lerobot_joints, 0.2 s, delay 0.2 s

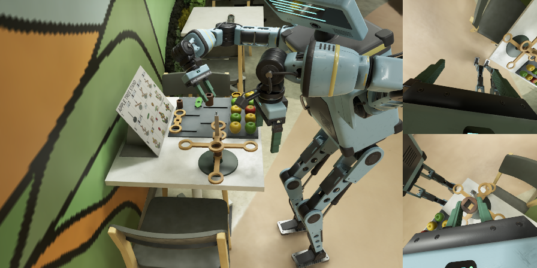R joints 115 33 -84 80 -50 85 -74, 507 -86 1054, -36 56 -74, 85 53 -1, 33. L joints 4 132 33 102 129 -88 31, 435 350 1176, 0 0 -100, 0 -100 0, 110. Torso joints 432. Base. Camera 726 1023 1749, -12 -78 -61, -98 20 -5
{"right_j1.pos": 114.6, "right_j2.pos": 32.7, "right_j3.pos": -83.9, "right_j4.pos": 79.9, "right_j5.pos": -49.9, "right_j6.pos": 85.2, "right_j7.pos": -73.9, "right_grip.pos": 30, "left_j1.pos": 3.8, "left_j2.pos": 131.9, "left_j3.pos": 33.1, "left_j4.pos": 102.4, "left_j5.pos": 129.4, "left_j6.pos": -87.6, "left_j7.pos": 31.2, "left_grip.pos": 100, "t1.pos": 432.3, "forward.pos": 0.0, "left.pos": 0.0, "turn_left.pos": 0.0}

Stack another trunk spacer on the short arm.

{"right_j1.pos": 114.9, "right_j2.pos": 29.9, "right_j3.pos": -85.3, "right_j4.pos": 83.2, "right_j5.pos": -50.2, "right_j6.pos": 80.3, "right_j7.pos": -70.0, "right_grip.pos": 21, "left_j1.pos": 3.8, "left_j2.pos": 131.9, "left_j3.pos": 33.1, "left_j4.pos": 102.4, "left_j5.pos": 129.4, "left_j6.pos": -87.6, "left_j7.pos": 31.2, "left_grip.pos": 100, "t1.pos": 432.3, "forward.pos": 0.0, "left.pos": -0.1, "turn_left.pos": 0.0}
